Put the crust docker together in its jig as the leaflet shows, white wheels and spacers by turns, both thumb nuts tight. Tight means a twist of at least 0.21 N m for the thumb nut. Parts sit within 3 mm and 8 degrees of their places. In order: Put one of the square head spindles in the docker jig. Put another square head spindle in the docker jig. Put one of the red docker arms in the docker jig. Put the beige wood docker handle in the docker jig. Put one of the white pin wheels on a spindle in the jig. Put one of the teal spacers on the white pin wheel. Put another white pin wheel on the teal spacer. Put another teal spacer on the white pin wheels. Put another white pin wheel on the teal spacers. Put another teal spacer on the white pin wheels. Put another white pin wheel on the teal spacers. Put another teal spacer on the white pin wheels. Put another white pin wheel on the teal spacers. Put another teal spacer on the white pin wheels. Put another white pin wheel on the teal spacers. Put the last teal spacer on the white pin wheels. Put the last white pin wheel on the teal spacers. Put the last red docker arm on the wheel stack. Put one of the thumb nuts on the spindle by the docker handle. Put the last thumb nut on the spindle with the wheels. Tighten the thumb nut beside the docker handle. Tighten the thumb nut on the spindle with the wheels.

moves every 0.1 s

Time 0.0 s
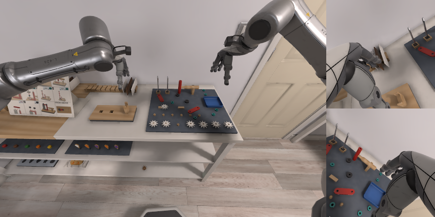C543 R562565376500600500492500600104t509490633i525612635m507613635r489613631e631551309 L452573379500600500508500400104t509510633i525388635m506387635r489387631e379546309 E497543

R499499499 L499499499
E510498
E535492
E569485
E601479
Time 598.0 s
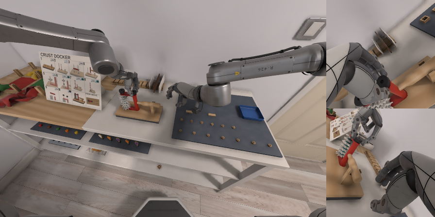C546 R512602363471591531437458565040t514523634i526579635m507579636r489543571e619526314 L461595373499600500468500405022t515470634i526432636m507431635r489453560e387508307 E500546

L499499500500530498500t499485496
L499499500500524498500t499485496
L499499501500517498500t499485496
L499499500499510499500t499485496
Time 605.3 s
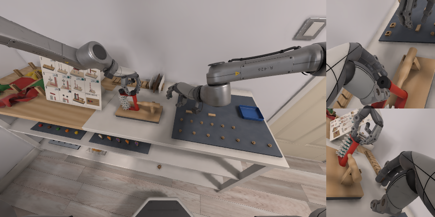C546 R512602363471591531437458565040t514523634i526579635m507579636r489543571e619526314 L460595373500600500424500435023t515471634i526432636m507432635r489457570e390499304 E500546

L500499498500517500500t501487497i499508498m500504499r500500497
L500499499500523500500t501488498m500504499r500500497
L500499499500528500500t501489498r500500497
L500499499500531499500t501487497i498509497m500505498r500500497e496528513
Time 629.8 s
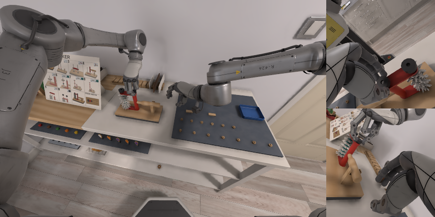C546 R512601363471591531437458565040t514523634i526579635m507579636r489543571e618525313 L461594373501600500520500598021t515469634i525432635m506432635r489453560e422524331 E500546

L500499498500526501500t500475492
L500499499500526500500t500475492
L500499499501525500500t500475492
L500499499501523500500t500475491
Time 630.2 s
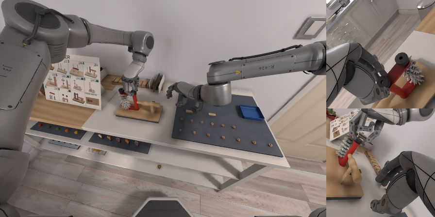C546 R512601363471591531437458565040t514523634i526579635m507579636r489543571e618525314 L461594373501600500554500584021t515469634i525432635m506432635r489453560e426522331 E500546

L500499498501520501500t500475491
L500499499501516501500t500475491
L500499499500513500500t499475491
L499499499500508500500t499475491
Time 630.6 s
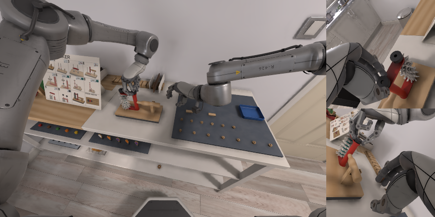C546 R512601363471591531437458565040t514523634i526579635m507579636r489543571e618525314 L461594373500600499571500570021t515469634i525432635m506432635r489453560e427519331 E500546

Lt499476491
Lt499476491
Lt499476492
Lt499475492
L500499499500503499500t498479493i498512496m500510496
L500499499500507499500t498481494i498511496m501509496
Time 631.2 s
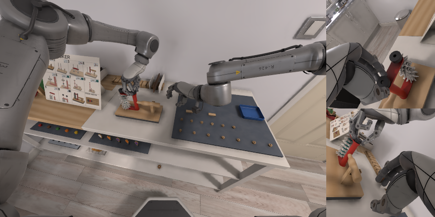C546 R512601363471591531437458565040t514523634i526579635m507579636r489543571e618525314 L461594373500600499573500569021t515469634i525432635m506432635r489453560e427518330 E500546

L500499499501512500500t498482495i498510497m501508497
L500499499501517500500t498483495m500507497e504491498
L500499498500523500500t497484496i499509498m500506498
L499499498500529500500t497484496i499508498
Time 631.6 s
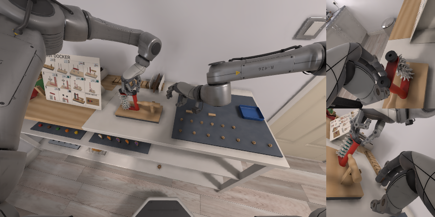C546 R512602363471591531437458565040t514523634i526579635m507579636r489543571e618526314 L461595373500600500587500550022t515470634i525432635m507432635r489453560e428515329 E500546

L500499498500532500500t497485496
L500499499501533500500t497485496
L500499499501533500500t497485496
L500499499500533500500t497485496
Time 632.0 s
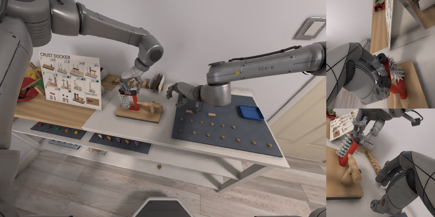C546 R512602363471591531437458565040t514523634i526579635m507579636r489543571e618526314 L461595373500600500600500505022t515470634i526432636m508432635r489453560e425509326 E500546

L500499498500533500500t497485496
L500499498500533500500t497485496e486488491
L500499498500533499500t497486496
L500499498500533499500t497486496
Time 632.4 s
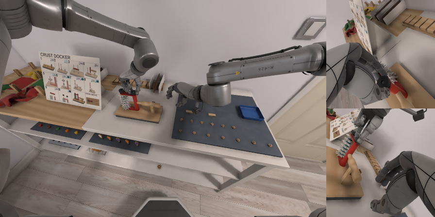C546 R512602363471591531437458565040t514523634i526579635m507579636r489543571e619526314 L461595373500600500591500458022t515470634i526432636m508432635r489453560e419504322 E500546

L499499499501533500500t497486496
L499499499501533500500t497486496
L500499498500533499500t497486496
L500499498500532499500t497486496
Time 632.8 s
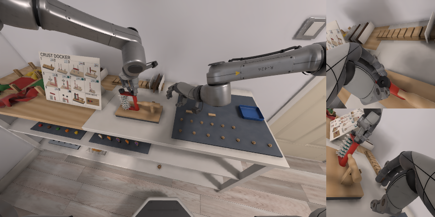C546 R512602363471591531437458565040t514523634i526579635m507579636r489543571e619526314 L461595373500600500560500420022t515470634i526432636m508432635r489453560e408503317 E500546

L500499499500532499500t497486496e473501487
L500499499500533499500t497486496
L500498498500533499500t497486496
L500499498501533499500t497486496
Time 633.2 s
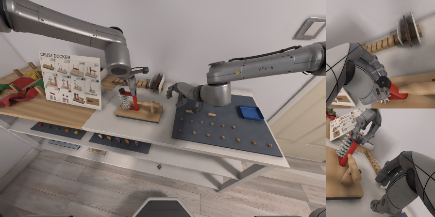C546 R512602363471591531437458565040t514523634i526579635m507579636r489543571e619526314 L461595373500600500517500401022t515470634i526432636m507432635r489453560e397503311 E500546

L500499499501533499500t497486496
L500499499500533499500t497486496
L500499499500530499500t497486496m500506498e479513491
L500499499500526499500t497486496
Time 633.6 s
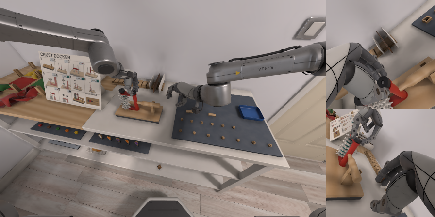C546 R512602363471591531437458565040t514523634i526579635m507579636r489543571e619526314 L461595373500600500472500404022t515470634i525432636m507432635r489453560e386508306 E500546

L500499499500521500500t497486496
L500499499500516500500t497485496
L500499499500510499500t497486496
L500499499500505499500t497485496
